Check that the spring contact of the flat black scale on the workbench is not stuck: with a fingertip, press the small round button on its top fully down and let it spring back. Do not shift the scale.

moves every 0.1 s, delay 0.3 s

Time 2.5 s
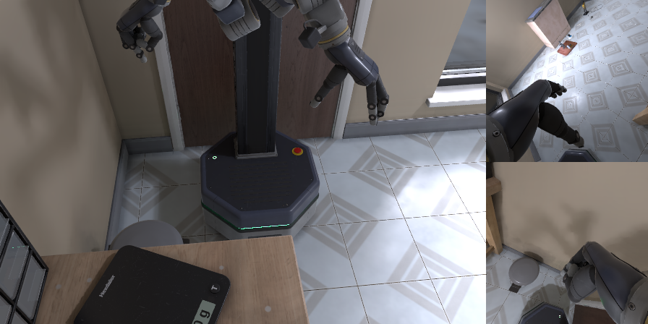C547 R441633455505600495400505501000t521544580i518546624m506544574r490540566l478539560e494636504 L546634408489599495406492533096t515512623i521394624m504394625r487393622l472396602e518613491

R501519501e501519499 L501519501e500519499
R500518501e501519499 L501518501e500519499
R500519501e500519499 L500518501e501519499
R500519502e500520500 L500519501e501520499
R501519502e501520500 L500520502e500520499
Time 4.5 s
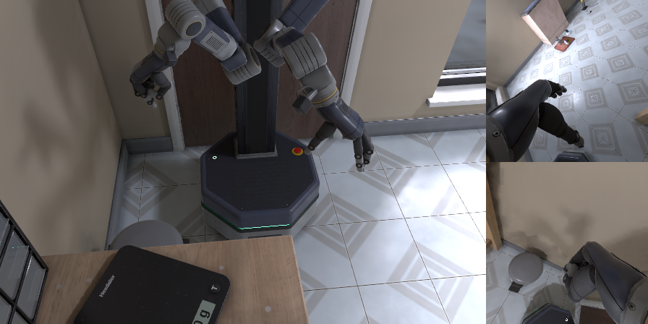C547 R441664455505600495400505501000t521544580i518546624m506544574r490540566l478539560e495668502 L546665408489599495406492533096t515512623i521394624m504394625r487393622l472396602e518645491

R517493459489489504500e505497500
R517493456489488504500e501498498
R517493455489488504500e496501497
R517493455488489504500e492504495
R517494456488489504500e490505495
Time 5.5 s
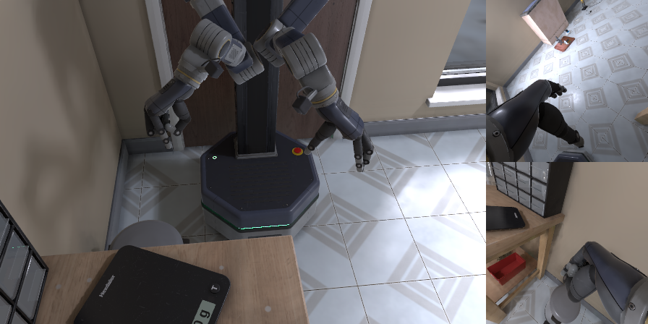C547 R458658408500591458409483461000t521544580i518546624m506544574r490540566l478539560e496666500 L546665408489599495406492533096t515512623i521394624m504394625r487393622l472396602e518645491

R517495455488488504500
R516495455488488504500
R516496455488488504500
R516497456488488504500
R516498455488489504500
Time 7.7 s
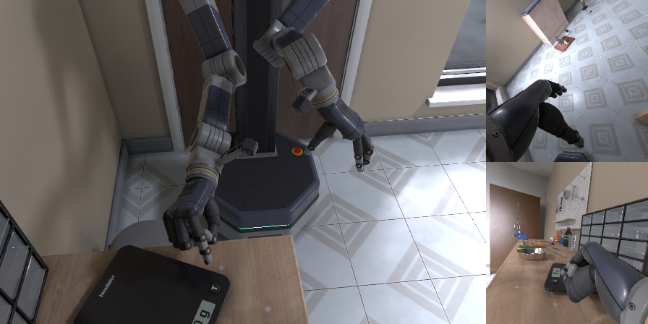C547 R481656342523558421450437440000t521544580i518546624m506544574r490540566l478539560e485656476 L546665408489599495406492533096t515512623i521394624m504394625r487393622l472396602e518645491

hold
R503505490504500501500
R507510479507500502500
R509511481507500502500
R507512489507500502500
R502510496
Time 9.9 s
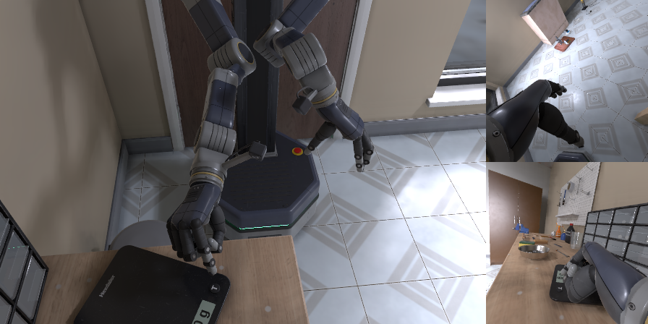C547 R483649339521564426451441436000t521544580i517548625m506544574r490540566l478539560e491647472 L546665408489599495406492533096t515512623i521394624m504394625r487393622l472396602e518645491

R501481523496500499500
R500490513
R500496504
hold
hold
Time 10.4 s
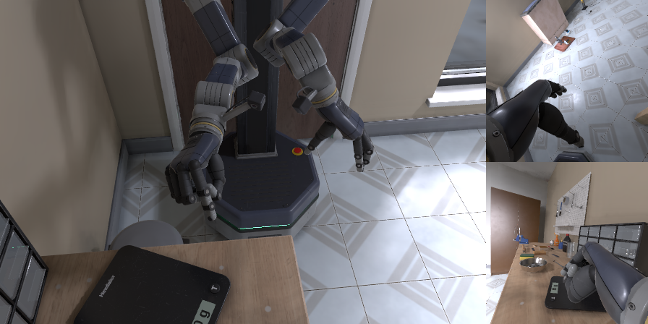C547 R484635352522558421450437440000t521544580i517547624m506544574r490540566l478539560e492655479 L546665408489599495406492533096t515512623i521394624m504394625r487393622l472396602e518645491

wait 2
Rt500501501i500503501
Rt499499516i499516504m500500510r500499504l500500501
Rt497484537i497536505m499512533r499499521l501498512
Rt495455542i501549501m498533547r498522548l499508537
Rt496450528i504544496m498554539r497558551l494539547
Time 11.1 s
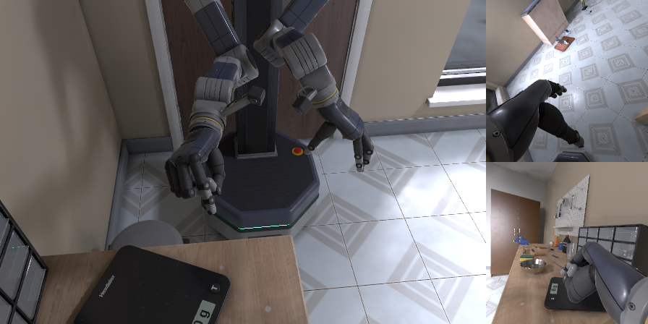C547 R484634352522558421450437440000t521544584i517550625m506543576r490540567l478539560e492655479 L546665408489599495406492533096t515512623i521394624m504394625r487393622l472396602e518645491

Rt497459507i505526495m499547519r498561533l493561532
Rt499480498i504512497m500529504l496552509
Rt499491498m500515500r500520498l500529495
Rr500510499l500513494
hold
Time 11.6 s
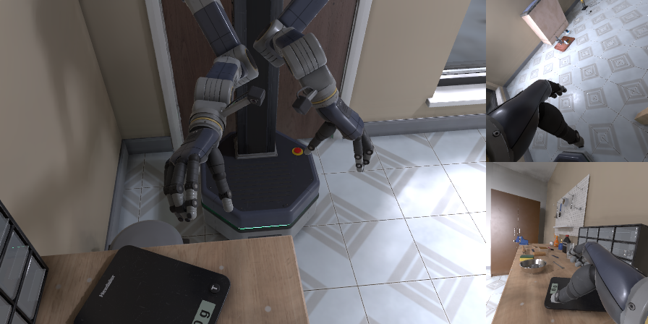C547 R484634352522558421450437440095t516491624i520604624m504598626r487597623l472591608e492655479 L546665408489599495406492533096t515512623i521394624m504394625r487393622l472396602e518645491

Rl499505498
hold
Rl500501500
hold
hold
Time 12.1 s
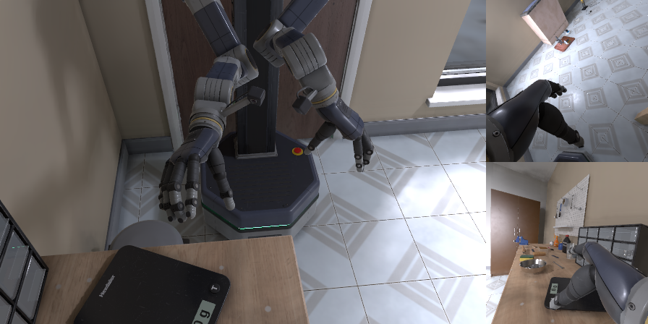C547 R484634352522558421450437440096t515488623i521606624m504606626r487607622l471605602e492655479 L546665408489599495406492533096t515512623i521394624m504394625r487393622l472396602e518645491

hold
hold
hold
hold
hold
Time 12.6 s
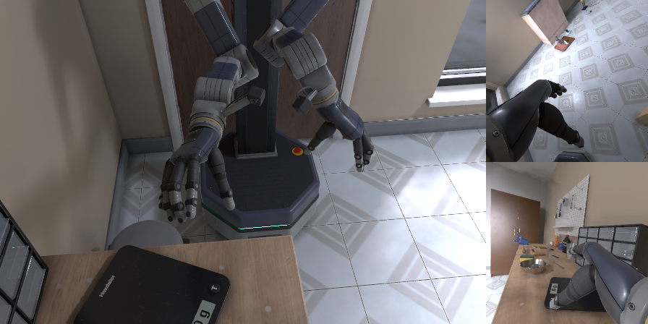C547 R484634352522558421450437440096t515488623i521606624m504606626r487607622l472605602e492655479 L546665408489599495406492533096t515512623i521394624m504394625r487393622l472396602e518645491

done
